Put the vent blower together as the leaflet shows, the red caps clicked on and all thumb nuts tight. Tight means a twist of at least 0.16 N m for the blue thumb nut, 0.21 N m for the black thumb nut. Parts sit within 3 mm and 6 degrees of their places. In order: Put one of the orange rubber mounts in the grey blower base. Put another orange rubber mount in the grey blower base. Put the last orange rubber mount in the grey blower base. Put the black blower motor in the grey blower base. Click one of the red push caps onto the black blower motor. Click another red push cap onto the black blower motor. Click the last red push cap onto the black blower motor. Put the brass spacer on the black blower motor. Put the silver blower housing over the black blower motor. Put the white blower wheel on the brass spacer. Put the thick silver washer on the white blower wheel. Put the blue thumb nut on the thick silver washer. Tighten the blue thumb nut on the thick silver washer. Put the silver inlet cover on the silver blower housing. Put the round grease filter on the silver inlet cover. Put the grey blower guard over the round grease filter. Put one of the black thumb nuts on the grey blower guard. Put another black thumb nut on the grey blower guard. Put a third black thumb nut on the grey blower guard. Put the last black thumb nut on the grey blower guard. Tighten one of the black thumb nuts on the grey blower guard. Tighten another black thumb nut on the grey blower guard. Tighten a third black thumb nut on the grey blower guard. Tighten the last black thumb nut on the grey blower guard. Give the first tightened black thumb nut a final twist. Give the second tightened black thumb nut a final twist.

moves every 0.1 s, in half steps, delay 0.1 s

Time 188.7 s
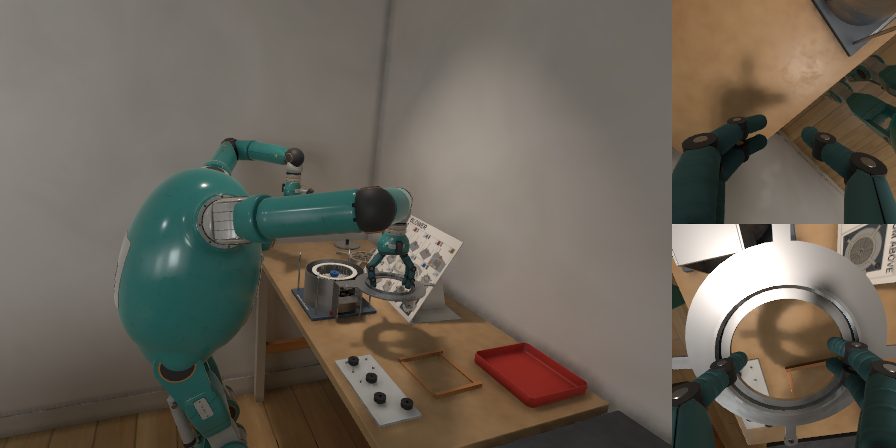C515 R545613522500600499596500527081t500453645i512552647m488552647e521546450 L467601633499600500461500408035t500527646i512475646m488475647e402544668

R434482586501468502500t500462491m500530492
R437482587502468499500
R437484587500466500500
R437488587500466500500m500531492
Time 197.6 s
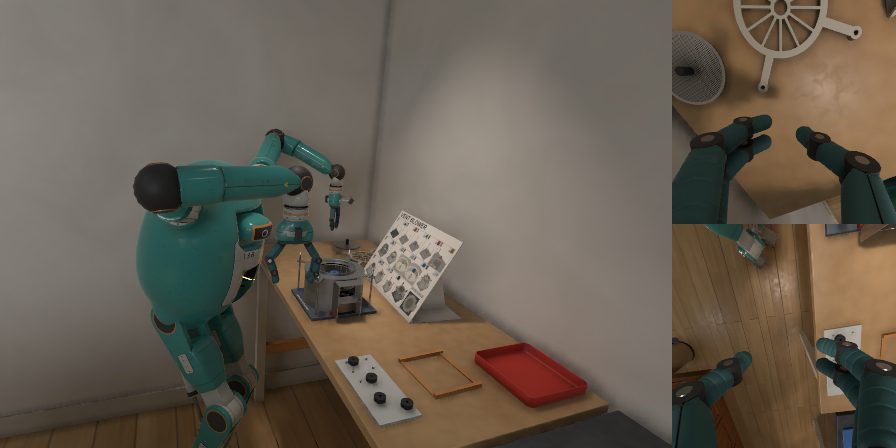C515 R478600486499600499597501522065t500458645i512541646m488541646e416541445 L515620690500600501480501402024t500521645i512480647m488480646e447534705

B499522451
B499519459
B499514469
B499509480
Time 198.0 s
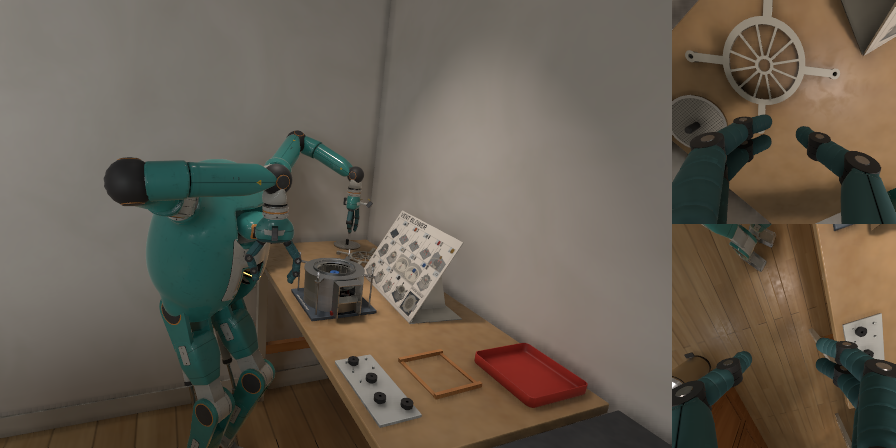C515 R468600486499600499599501511065t500458645i512541646m488541646e403541452 L530620685500600501469501405024t500521645i512480647m488480646e463534708

B499504491
hold
hold
hold
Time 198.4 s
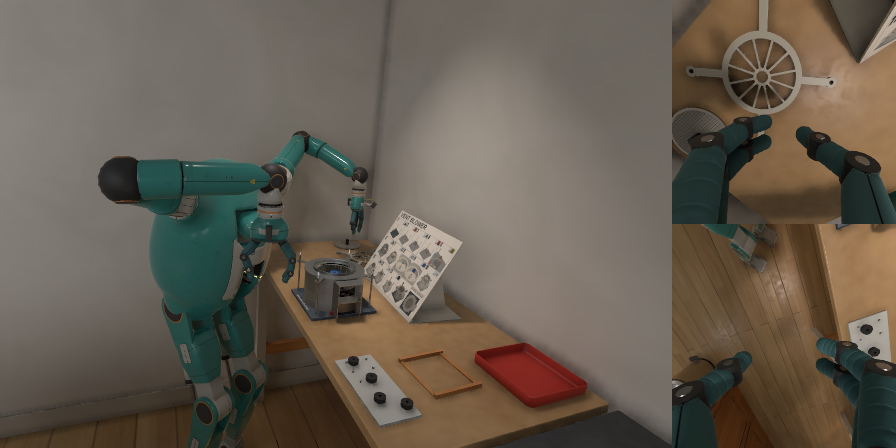C515 R466600486499600499600501508065t500458645i512541646m488541646e399541454 L532620683501600501466501406024t500521645i512480647m488480646e468534708

hold
L498504521500488500500
L495508547500476500500
L494514575500464500500
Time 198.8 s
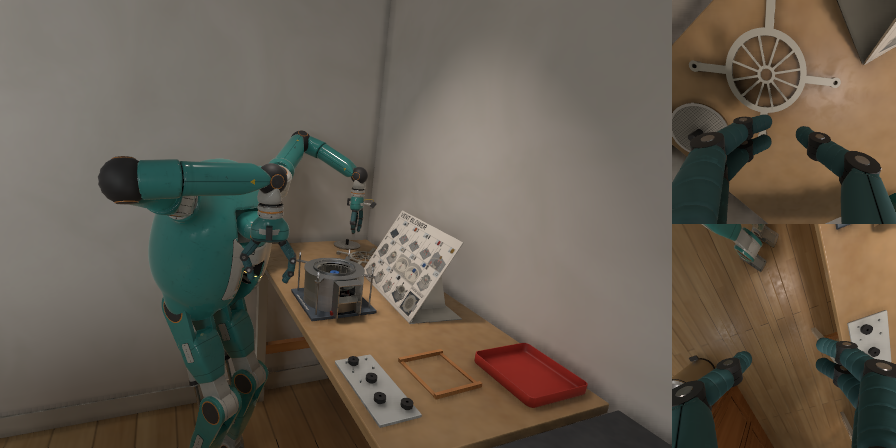C515 R466600486499600499600501509065t500458645i512541646m488541646e399541454 L532620686501600501472501404024t500521645i512480647m488480646e467534708

L492518598500454500500
L490524616500450500500
L488528621500450500500e494506505
L490532620500450500500e505514506
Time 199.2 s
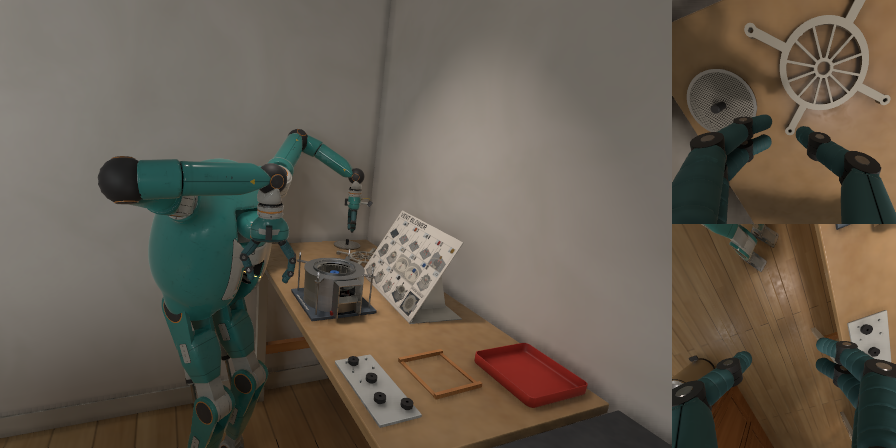C515 R466600486499600500600501508065t500458645i512541646m488541646e399541454 L530625708500600501506501400024t500521645i512480647m488480646e464532708

L491536613500452500500e517516502
L490540595503458501500e525518501
L493538573503464501500
L496536545502476499500
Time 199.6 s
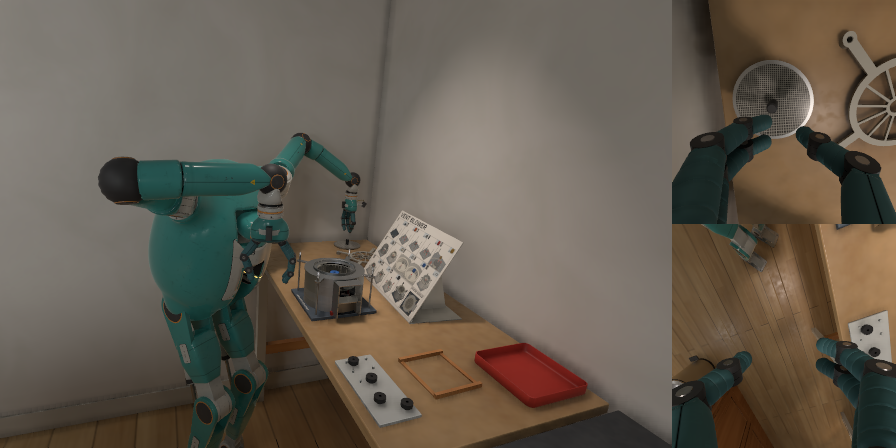C515 R466600486499600499600501508065t500458645i512541646m488541646e399542454 L527634733499600500542501409024t500521645i512480647m488480646e469537709

L498534521502488499500
L499520507
hold
L500500500500500500500
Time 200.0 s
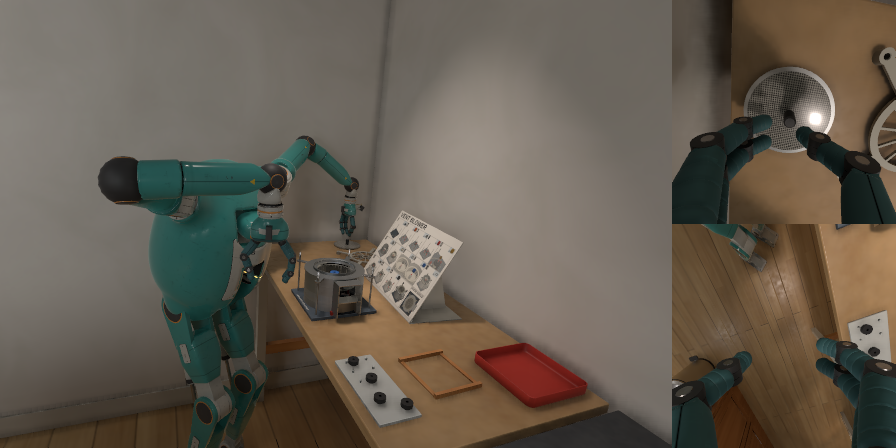C515 R466600486499600499600501508065t500458645i512541646m488541646e399542454 L527639736500600501547501412024t500521645i512480647m488480646e472538709

hold
hold
L504512491
L508524485
L508534489
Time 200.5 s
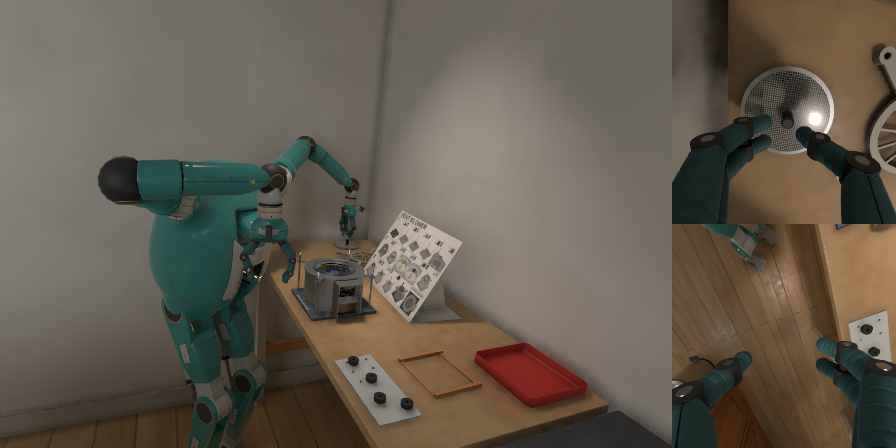C515 R466600486499600499600501508065t500458645i512541646m488541646e399542454 L528641734500600501547501412024t500521645i512480647m488480646e473539708

L504540495
L502536499
L500528500
L498514501
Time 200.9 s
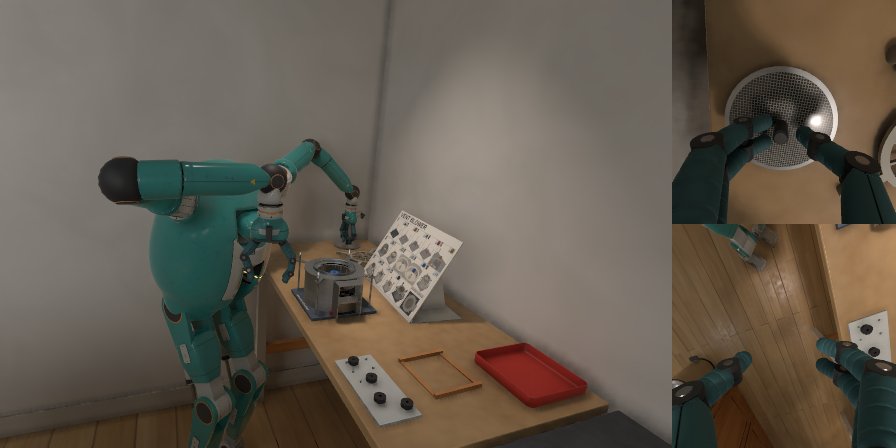C515 R466600486499600499600501509065t500458645i512541646m488541646e399542454 L529648734499600501547501412024t500521645i512480647m488480646e478541708

hold
L500500500
Lt500496500i500505500m500504500
Lt500495500m500505500
Li500506500
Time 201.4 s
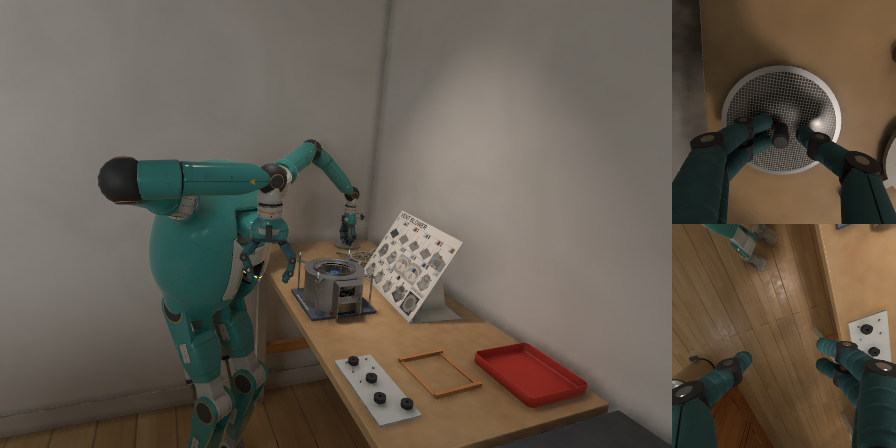C515 R466600486499600499600501508065t500458645i512541646m488541646e399542454 L529649734500600501547501412023t500520645i512481647m488480646e479542708

Lt500495500i500506500m500505500
Lt500495500i500506500m500505500
Li500506500m500505500
Lt500495500i500506500m500505500
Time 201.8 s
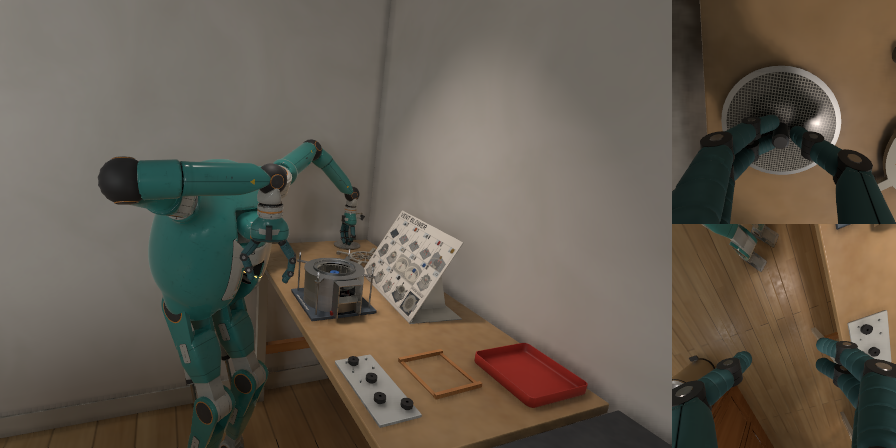C515 R466600486499600499600501508065t500458645i512541646m488541646e399542454 L529649734500600501547501412010t500514645i512488647m488486647e479542708

Lt500497499i500503499m500502499
Lt500489495i500509496m500508497
Lt500482490i500514492m500514493
Lt500480489i500516492m500516493
Lt500480490m500516493
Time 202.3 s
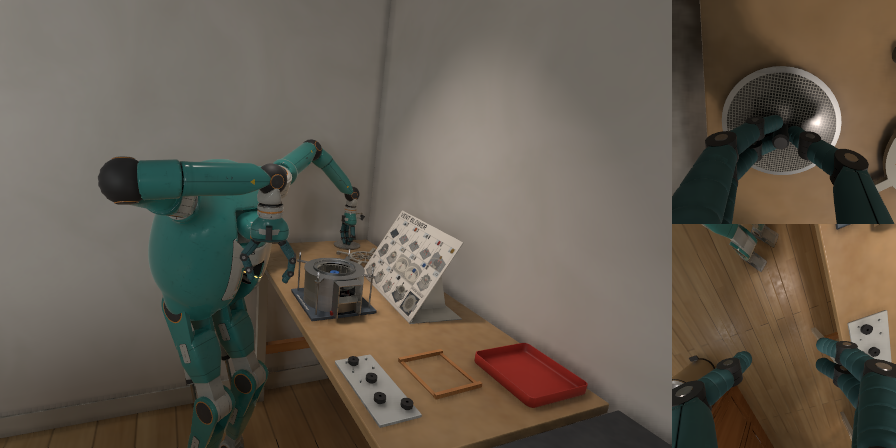C515 R466600486499600499600501508065t500458645i512541646m488541646e399542454 L529649734500600501547501412003t500511645i512492646m488489646e479542708

Li500512495
hold
Lm500517492
L500496500
L499478498
L500456491500502500500
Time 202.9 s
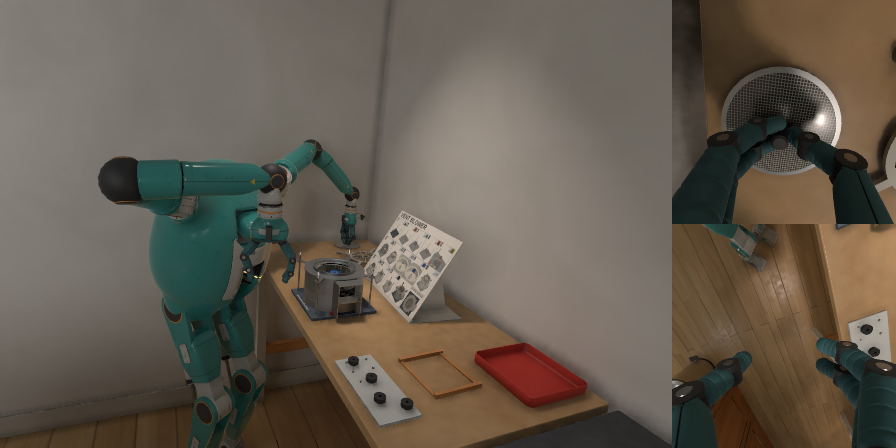C515 R466600486499600499600501508065t500458645i512541646m488541646e399542454 L529649734500600501547501412002t500510645i512494645m488489646e479542708

L500442469500516500500
L498438445500532500500
L498440422500544500500e451478505
L499444406500548500500
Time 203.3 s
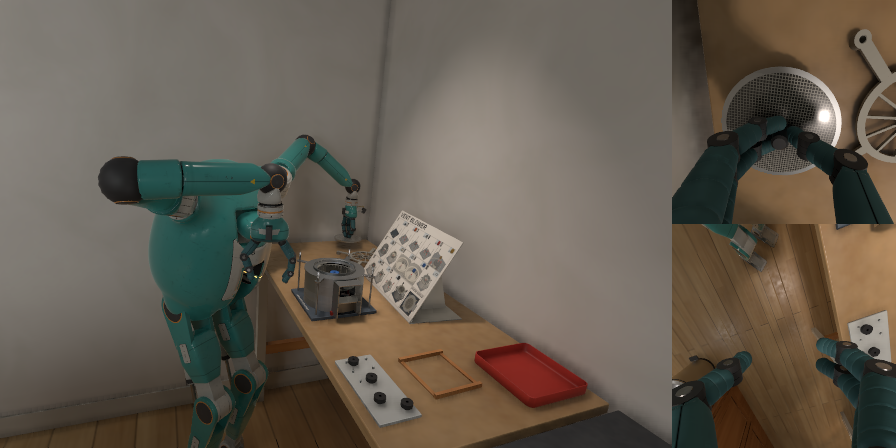C515 R466600486499600499600501508065t500458645i512541646m488541646e399542454 L529638727500600501536501407002t500510645i512494645m488489646e470536708

L499450397498546501500
L495456395498546501500
L495460395498546501500i500510496m500518492
L494462393498546501500e496500500
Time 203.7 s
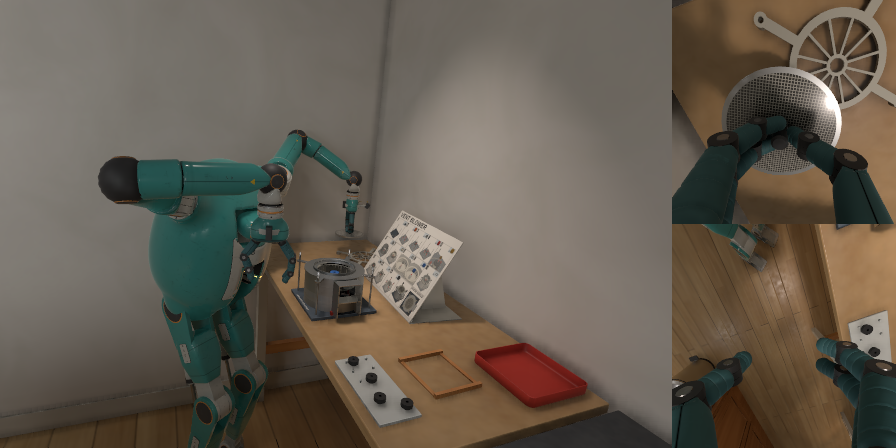C515 R466600486499600499600501508065t500458645i512541646m488541646e399541454 L528625702500600501496501400002t500510645i512494645m488489646e462532708

L493464391498544501500e504506503
L493466391500544500500e513506500
L492470392500544500500e524508499
L492472392498544501500
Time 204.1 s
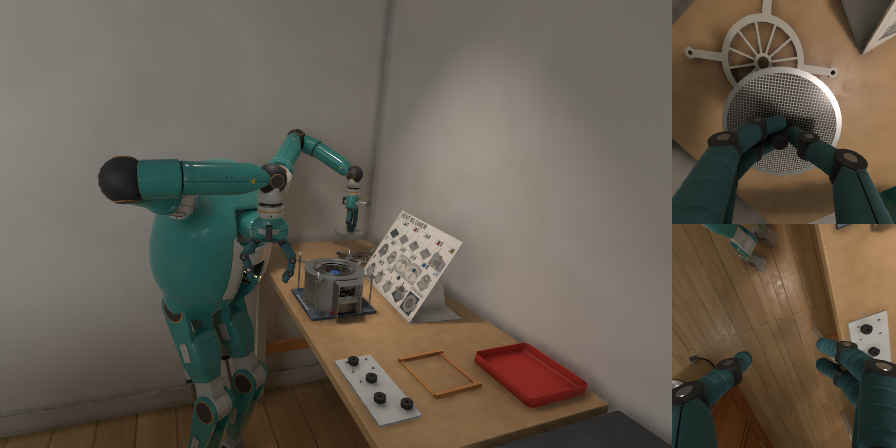C515 R466600486499600499600501508065t500458645i512541646m488541646e399541454 L527618681501600502467502406002t500510644i512494646m488488646e463533708

L489472391498544501500
L489474391498544501500
L487476392498542501500
L486478390499544503500
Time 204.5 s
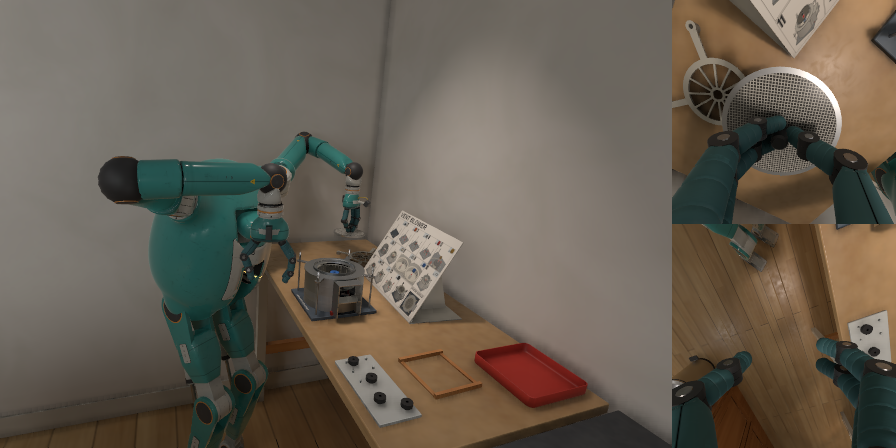C515 R466600486499600499600501508065t500458645i512541646m488541646e399541454 L525612654501600501434501425002t500510644i512494646m488488646e477536706

L486478390500544500500
L485480388500544500500
L483482389500544500500
L482484390498546501500
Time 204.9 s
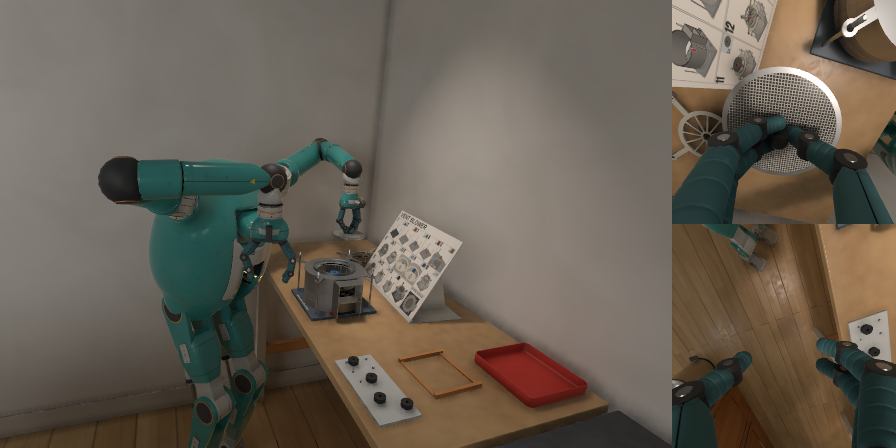C515 R466600486499600499600501508065t500458645i512541646m488541646e399541454 L522607630501600502413502451002t500510644i512494646m488488646e498542697

L483486389498546501500e596522417
L481488388500546500500e592516399
L479490389500546500500e581516395
L479494389500548500500e571518385
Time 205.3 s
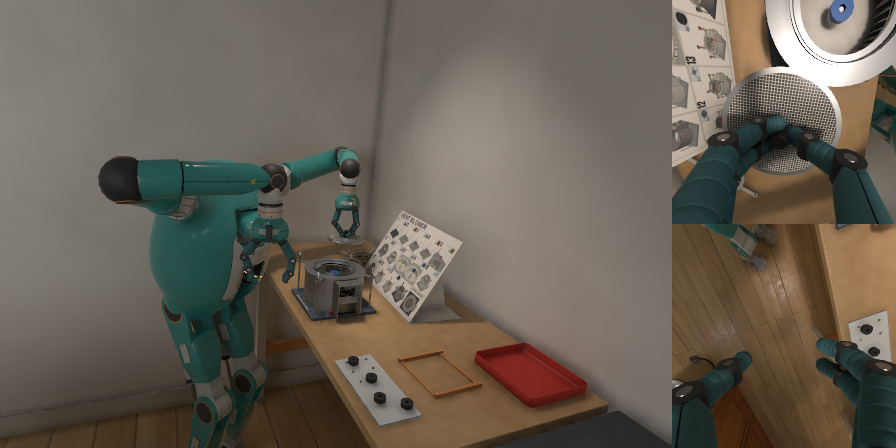C515 R466600486499600499600501508065t500458645i512541646m488541646e399541454 L518604608501600501402502479002t500510644i512494646m488488646e514546682

L480500391500550500500e559518382
L479508394498552501500e544518385
L479518407498550501500i500509496m500519491
L484526425500542500500
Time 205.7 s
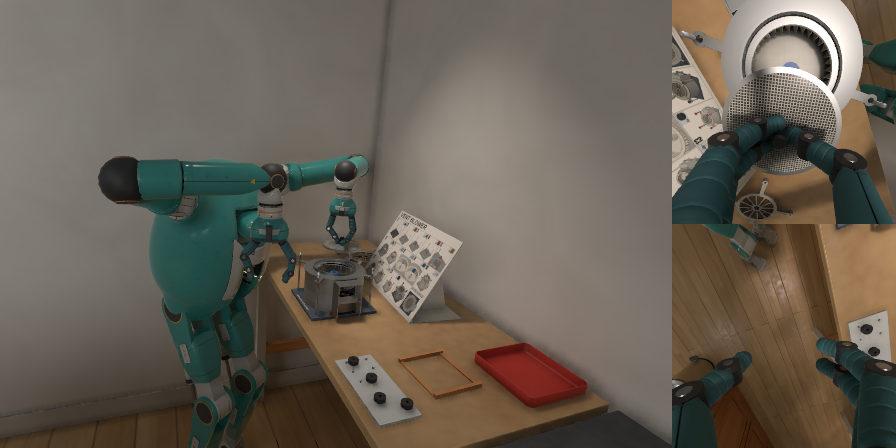C515 R466600486499600499600501508065t500458645i512541646m488541646e399541454 L513605581501600501403501523002t500510644i512494646m488488646e529551651

L489532456500526500500
L494532480498512501500
L499520494
hold
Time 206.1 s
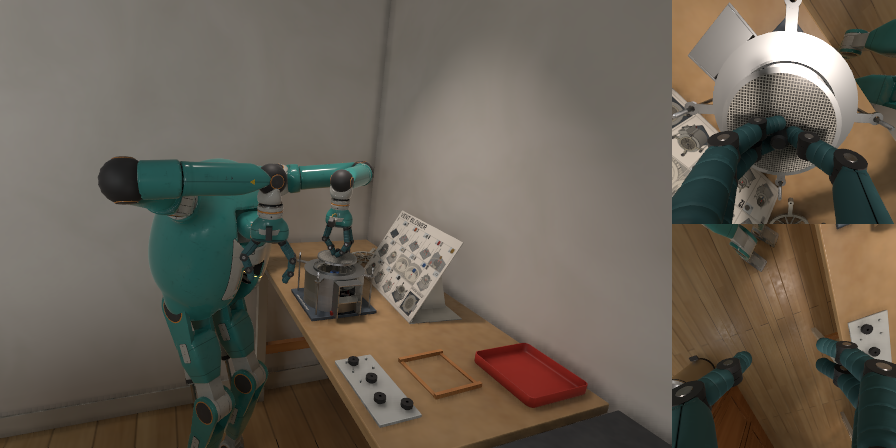C515 R466600486499600499600501509065t500458645i512541646m488541646e399541454 L511611573501600502408500539002t500510644i512494646m488488646e531555644

hold
hold
L494508501498500496500
L489516501496500493500
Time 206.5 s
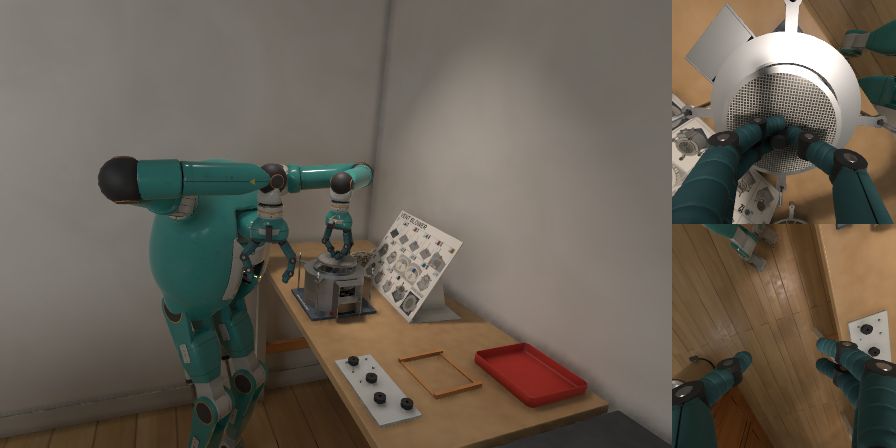C515 R466600486499600499600501508065t500458645i512541646m488541646e399541454 L511613573502600500408502539002t500510644i512494646m488488646e531556644

L489518501
L496518500499500498500
L500516500
L500512500
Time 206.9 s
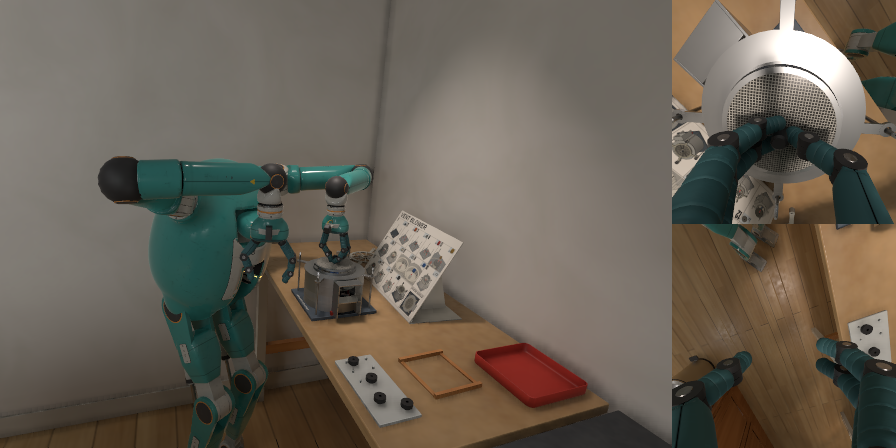C515 R466600486499600499600501508065t500458645i512541646m488541646e399541454 L510617573504600499408504539002t500510644i512494646m488488646e531558644

L498510501
L500510500
hold
hold
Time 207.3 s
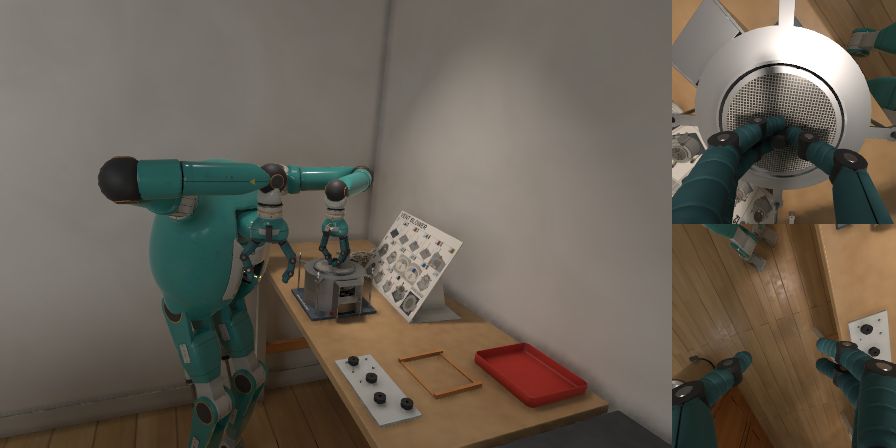C515 R466600486499600499600501508065t500458645i512541646m488541646e399541454 L510618573504600499408504539003t500511645i512493646m488488647e531559644

Lt500486493i500506497m500515493
Lt500495498i500502499m500505498
Lt500501500i500499500m500499500
Lt500502500i500498500m500498500
L500502500t500503500i500497500m500497500
Lt500504500i500495500m500497500
Lt500510501i500487501m500493500
Lt500511501i500486501m500493500
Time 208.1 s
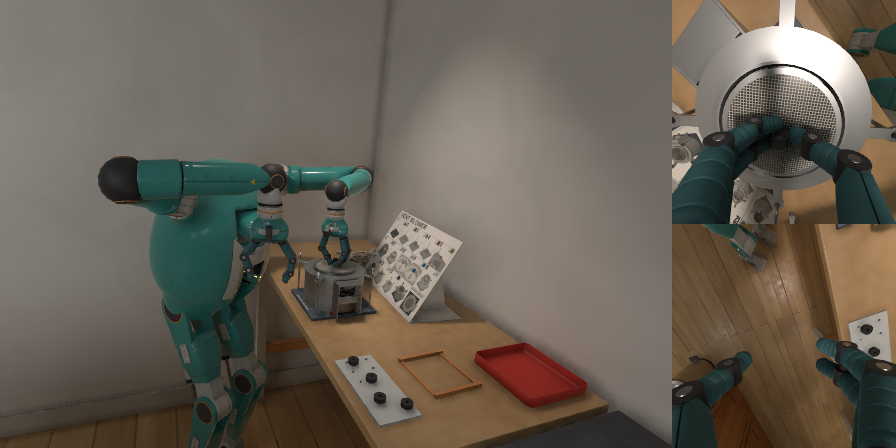C515 R466600486499600499600501508065t500458645i512541646m488541646e399541454 L510618573504600499408504539013t500515644i512487646m488483647e531559644

Lt500511501i500491500
Lt500509501i500498500m500500499
L498498501t500507501m500502500
L498480501
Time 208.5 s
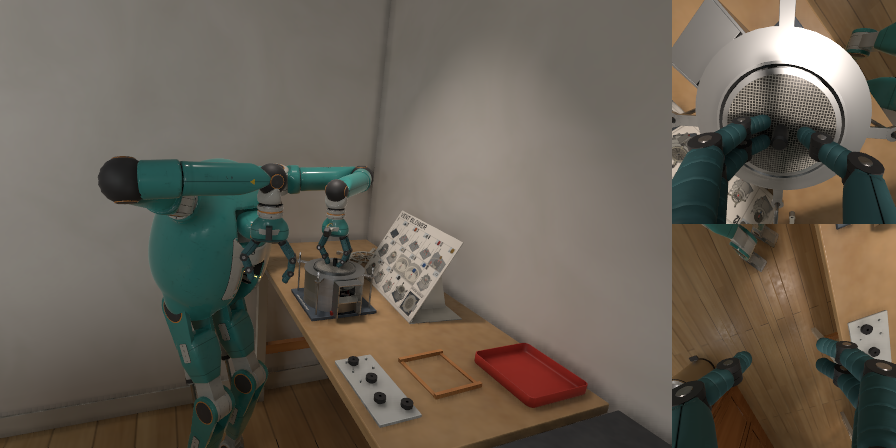C515 R466600486499600499600501508065t500458645i512541646m488541646e399541454 L510618573504600499408504539028t500524645i512479646m488479646e531559644

L502462504499498498500
L507464521499484498500t500496500
L510476546500466500500t500502500i500493500m500493500
L518484578500448500500t500511500i500485500m500484500e479474585
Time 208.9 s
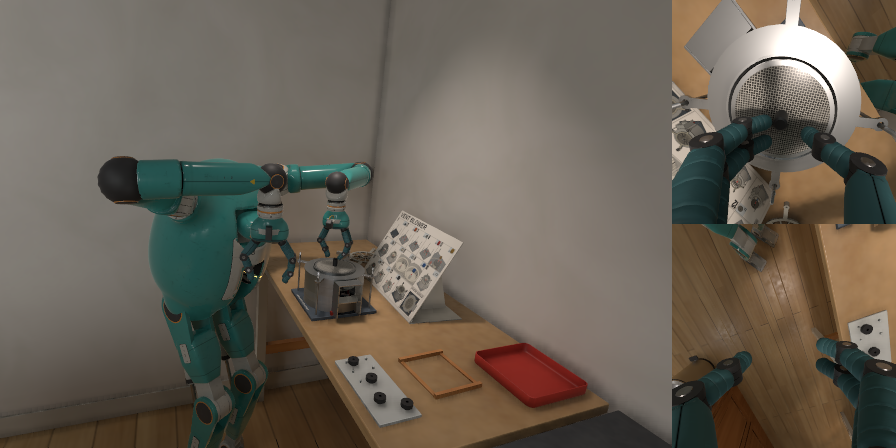C515 R466600486499600500600501508065t500458645i512541646m488541646e399541454 L511611578505600499404505527029t500525645i512478646m488479647e530554650

L525492604500434500500t500520500i500477500m500477500e465472615
L529500618498430501500t500525500i500474500m500474500
L531506621498430501500t500526500i500473500m500473500
L533508620500432500500t500526500i500474500m500476500
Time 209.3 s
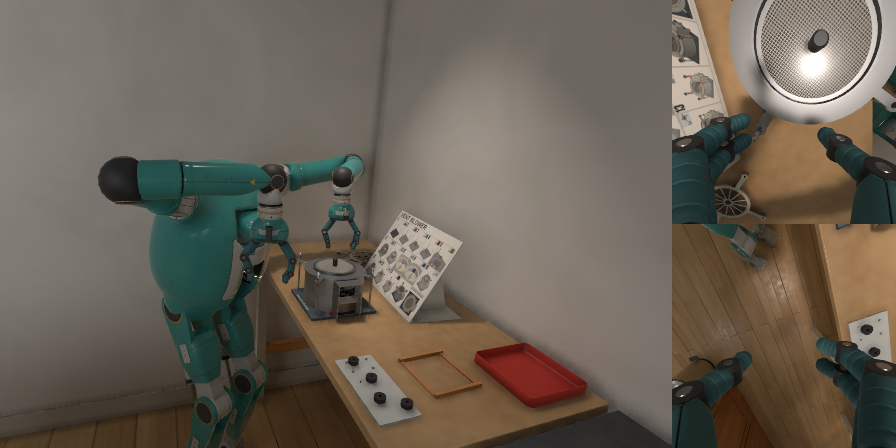C515 R466600486499600500600501508065t500458645i512541646m488541646e399541454 L517611603505600500403505475085t500552646i512450647m488450648e518549677

L535512619500434500500t500523500i500481500m500476499
L537514620498436501500t500515499i500487500
L539516619498436501500i500492499m500492499
L541518618500436500500
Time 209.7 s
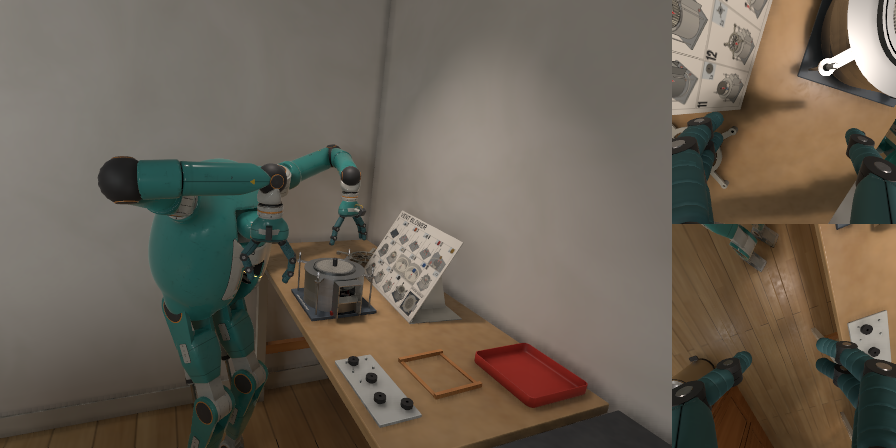C515 R466600486499600500600501508065t500458645i512541646m488541646e399541454 L525614630504600501427504431126t500575646i512428647m488426647e497543698

L543522618500436500500
L543524618498436501500i500499500
L544528617498436501500e447486520
L545532614500436500500
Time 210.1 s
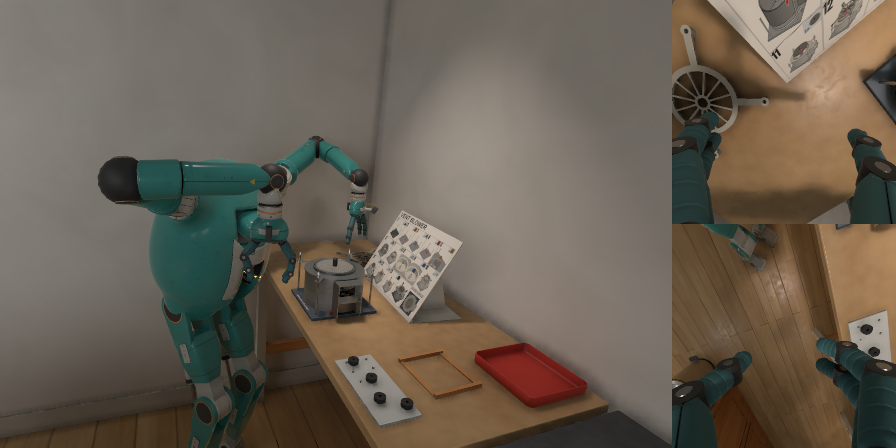C515 R466600486499600500600501508065t500458645i512541646m488541646e399541454 L533618653502600502463502407126t500576645i512426646m488426647e484538704

L548536610499436498500
L547544609498434501500
L542550600498436501500
L535554581500444500500
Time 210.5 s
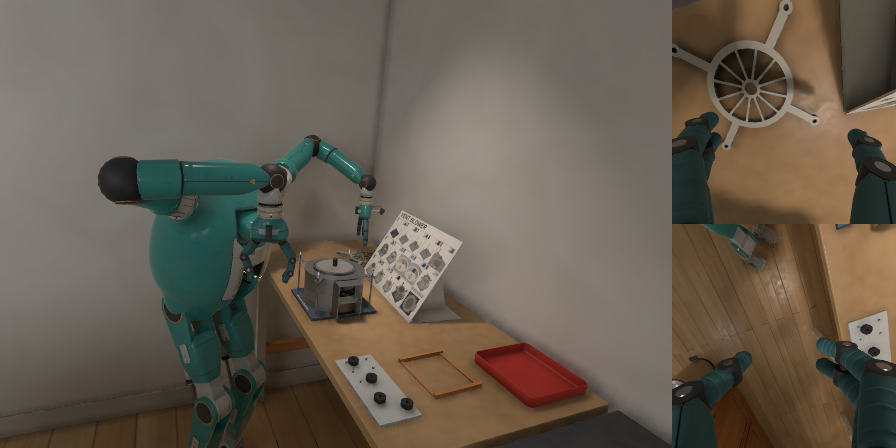C515 R466600486499600499600501508065t500458645i512541646m488541646e399542454 L542627677501600501512501401126t500576645i512426647m488426647e480537705

L527554561500454500500
L517548534500472500500
L507536514500488500500
L502522504
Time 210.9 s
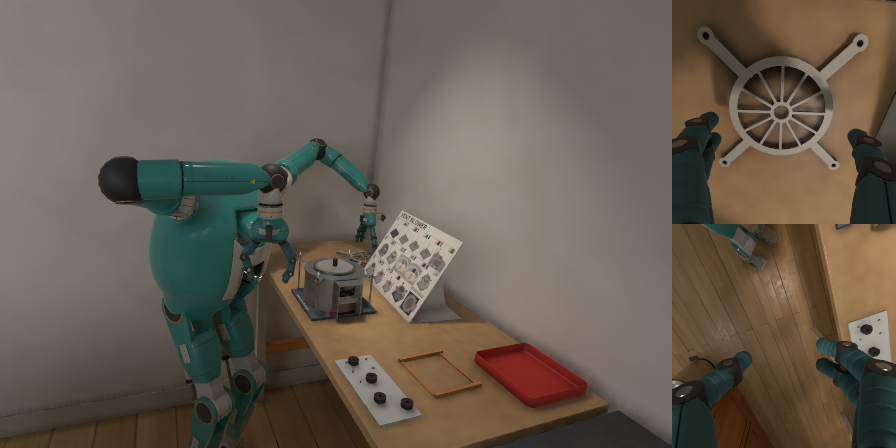C515 R466600486499600499600501508065t500458645i512541646m488541646e399542454 L547639689500600500540500409126t500576645i512426647m488426647e486541704

hold
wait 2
Lt500501499i500498499m500498499
Lt500508496i500491496m500491496
Lt500518488i500481489m500481489
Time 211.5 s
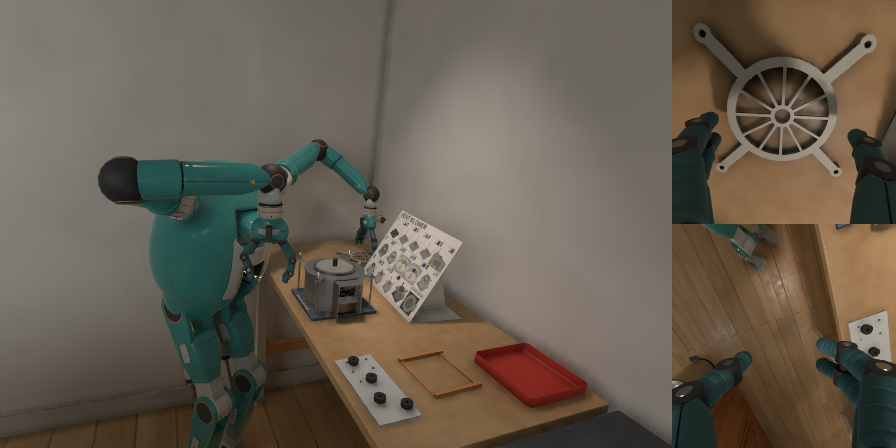C515 R466600486499600499600501508065t500458645i512541646m488541646e399542454 L547640689500600500540500409126t500576645i512425646m488425646e486541704

Lt500523484i500476485m500476485
Lt500519485i500480486m500480486
hold
hold
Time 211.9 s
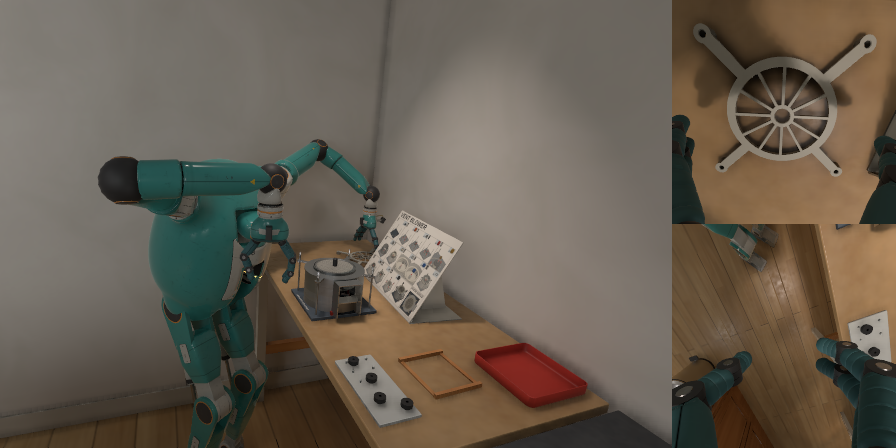C515 R466600486499600499600501508065t500458645i512541646m488541646e399542454 L547640689500600500540500408126t500600628i512400631m488400631e486541704

Lt500501498
hold
L500508500t500492507i500509505m500509505
L502522504t500498502i500502501m500502501
L502536504t500492506i500506504m500506504
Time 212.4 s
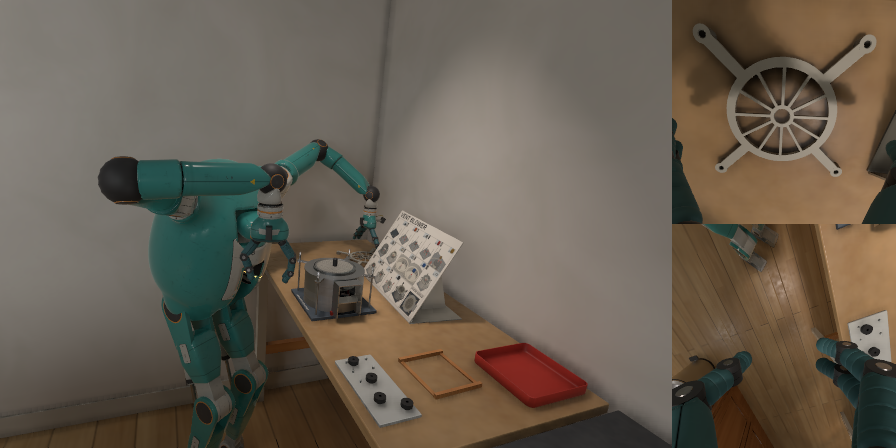C515 R466600486499600499600501508065t500458645i512541646m488541646e399542454 L547641689501600500540500408126t500599629i512402632m488402632e488542704

L502544504t500494505i500505503m500505503
L501544502t500495504i500505503m500505503
L500534500t500497503i500504502m500504502
L500522500t500499501i500500499m500500499
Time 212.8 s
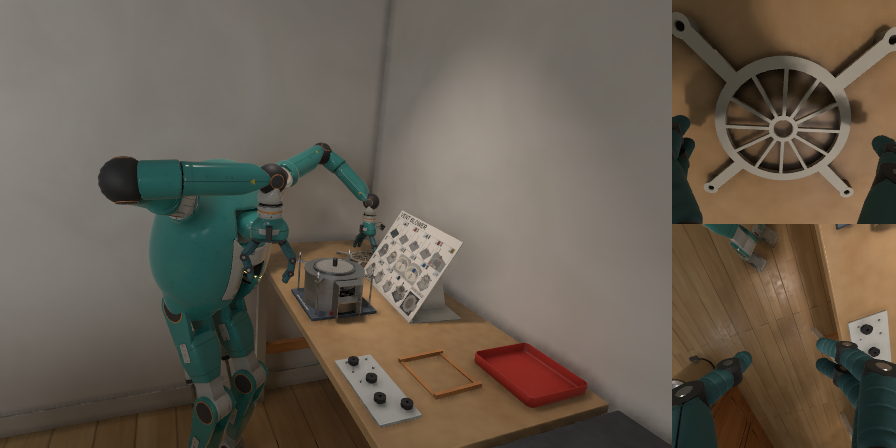C515 R466600486499600499600501508065t500458645i512541646m488541646e399542454 L548650689500600500540500408126t500593634i512407635m488407635e492545702

Lt500490506i500507504m500507504
Lt500499500i500502501m500502501
Lt500496503i500505503m500503502
Lt500500501i500502502m500502502
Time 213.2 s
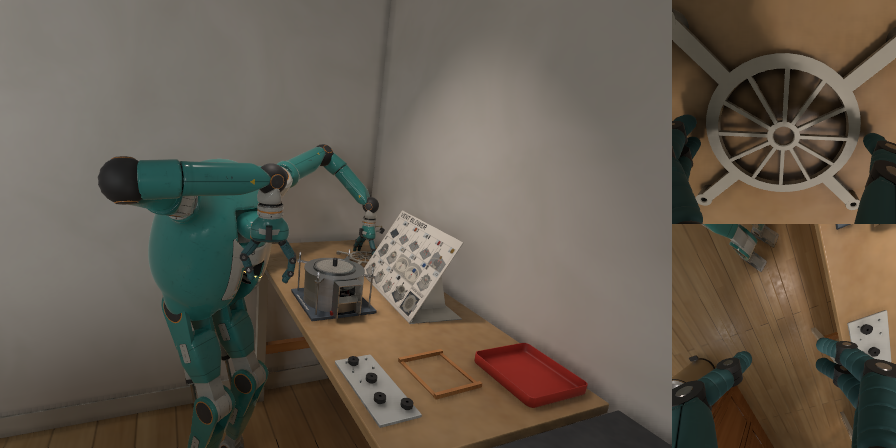C515 R466600486499600499600501508065t500458645i512541646m488541646e399542454 L548652689500600501540500408126t500588637i512411637m488411637e492546702

Lt500491506i500510507m500510507
Lt500494504i500510507m500511507
Li500504503m500505503
Lt500498502i500504503m500504503
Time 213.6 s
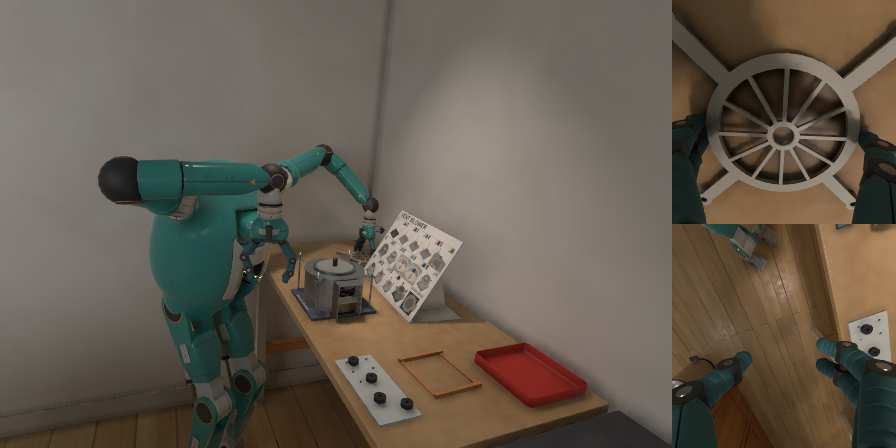C515 R466600486499600499600501508065t500458645i512541646m488541646e399542454 L548652689500600501540500408126t500582641i512419643m488419643e492546702

Lt500495502i500505502m500504502
Lt500484506i500515505m500513505
Lt500474508i500522507m500521507
Lt500477507i500519506m500518506
Lt500476507i500520506m500519506
Lt500477507i500519506m500518506
Lt500479507i500517506m500516506
L500498500t500483506i500514505m500513505
L500480500t500486505i500512504m500511504
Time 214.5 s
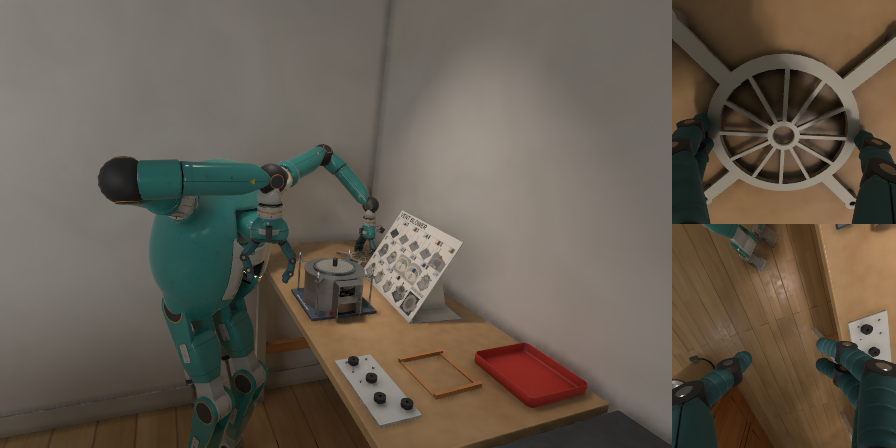C515 R466600486499600499600501508065t500458645i512541646m488541646e399542454 L548652689501600500540500409126t500580642i512422644m488422644e492546702

L500454500t500489504i500510504m500509503
L500424500t500491504i500508504m500507503
L500404500t500492503i500507503m500506502
L500396500m500505502e457476513
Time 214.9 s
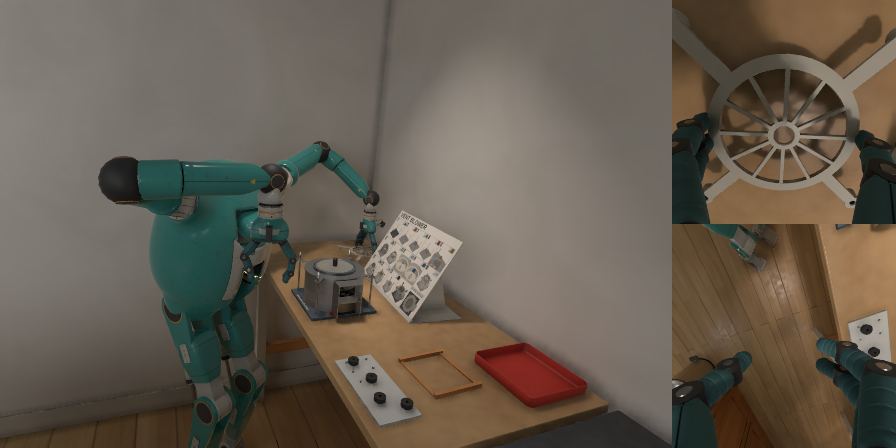C515 R466600486499600499600501508065t500458645i512541646m488541646e399542454 L548642689501600500540500408126t500581642i512422644m488422644e488542703

L500392500t500493503i500506502
L495390496501504502500t500492503
L490394489501506502500t500490505i500508503m500507503
L484396477500512500500t500488505i500509504m500508503
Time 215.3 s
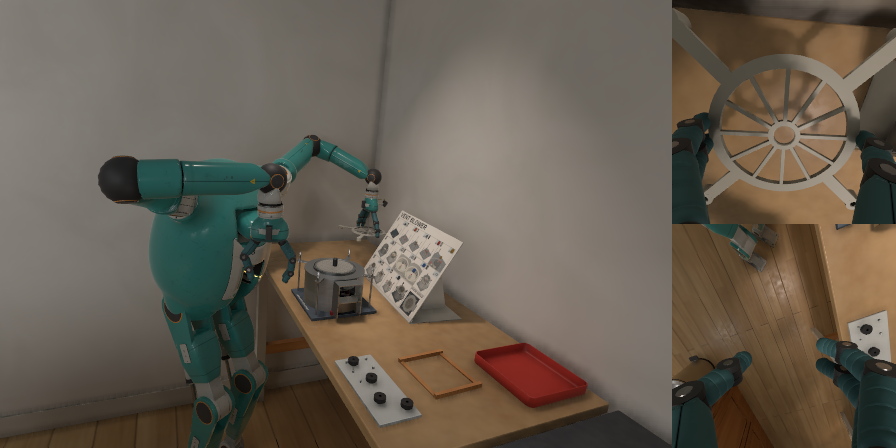C515 R466600486499600499600501509065t500458645i512541646m488541646e399541454 L547618689500600501539500408126t500581642i512422644m488421644e478536706

L475400465500518500500t500486506i500510504m500509504
L468408456501524502500t500487505
L464414447501526502500t500488504m500508503e484500504
L461420437500526500500t500490504i500509503e493504504
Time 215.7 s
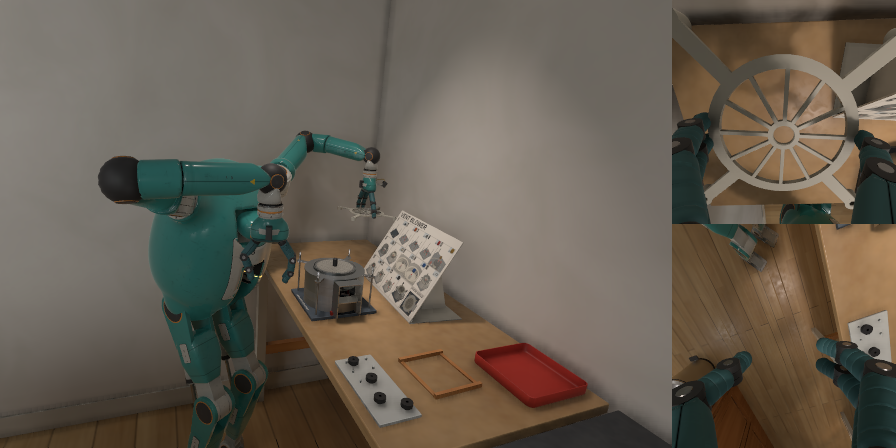C515 R466600486499600499600501508065t500458645i512541646m488541646e399541454 L542596682501600501527501404126t500580642i512422644m488421644e472533707

L458426432498526501500t500491504i500508503m500507503e501504502
L457430425499528503500t500491504i500507503m500506503
L457436421499530503500
L460442417501530502500m500506502
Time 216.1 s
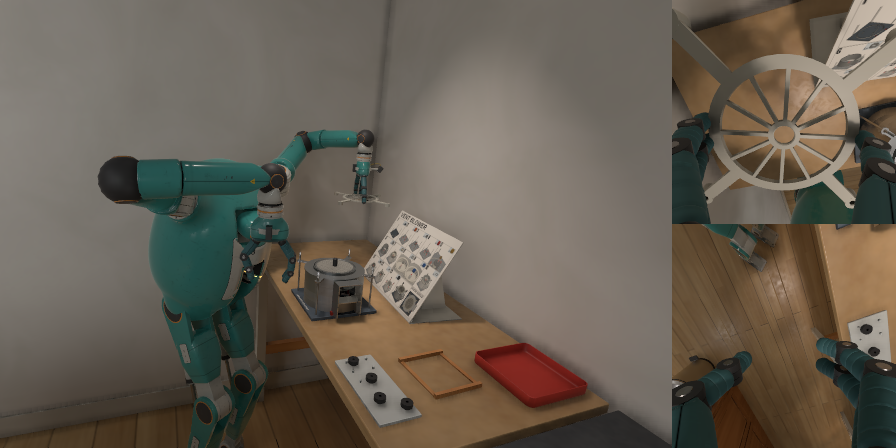C515 R466600486499600499600501508065t500458645i512541646m488541646e399541454 L533579667501600501507501400126t500581642i512422644m488421644e471534707

L460446413501532502500t500492503i500507503m500505502
L461450407498532501500t500494502i500506502m500504501
L465456410498530501500i500505502
L471466423499526503500t500492503i500506502m500505502
